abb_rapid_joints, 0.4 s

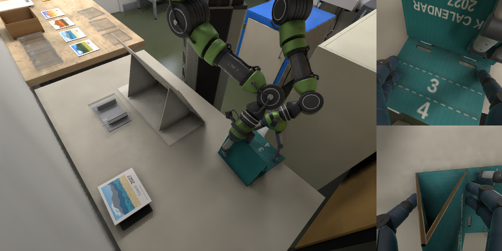R joints -40 8 66 -39 -89 -67, 421 -26 42, 1 -2 -100, -40 92 -2, 67, tips 0 -37 147, 12 48 147, -12 47 147. L joints 3 -5 67 52 -82 4, 422 81 21, 48 -48 -74, -75 -66 -6, 119, tips 0 68 145, 12 -67 146, -12 -67 147. Torso joints 836. Base. Camera 771 -284 654, -61 14 -78, 17 98 5
T_ROB_R: MoveAbsJ [-40.4,8.0,66.3,-39.2,-88.8,-67.3], vmax, fine, tool0;
T_ROB_R: g_MoveTo 67.3;
T_ROB_R: Set_thumb [0.0,-37.0,146.5];
T_ROB_R: Set_index [11.5,47.7,146.7];
T_ROB_R: Set_middle [-11.5,47.1,146.8];
T_ROB_L: MoveAbsJ [2.9,-5.1,67.3,52.4,-81.9,3.8], vmax, fine, tool0;
T_ROB_L: g_MoveTo 118.6;
T_ROB_L: Set_thumb [0.0,68.5,145.4];
T_ROB_L: Set_index [11.5,-67.3,146.4];
T_ROB_L: Set_middle [-11.5,-67.3,146.7];
Set_torso [836.3];
Set_base [0.0,0.0,0.0];

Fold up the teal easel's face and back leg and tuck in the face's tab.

T_ROB_R: MoveAbsJ [-40.3,8.9,64.1,-39.1,-87.7,-66.6], vmax, fine, tool0;
T_ROB_R: g_MoveTo 51.7;
T_ROB_R: Set_thumb [0.0,-30.5,145.7];
T_ROB_R: Set_index [11.5,45.6,146.7];
T_ROB_R: Set_middle [-11.5,46.0,146.9];
T_ROB_L: MoveAbsJ [2.3,-4.7,65.5,52.2,-80.0,3.4], vmax, fine, tool0;
T_ROB_L: g_MoveTo 103.7;
T_ROB_L: Set_thumb [0.0,53.9,148.5];
T_ROB_L: Set_index [11.5,-67.6,147.2];
T_ROB_L: Set_middle [-11.5,-50.6,150.4];
Set_torso [835.4];
Set_base [-0.1,0.0,0.0];
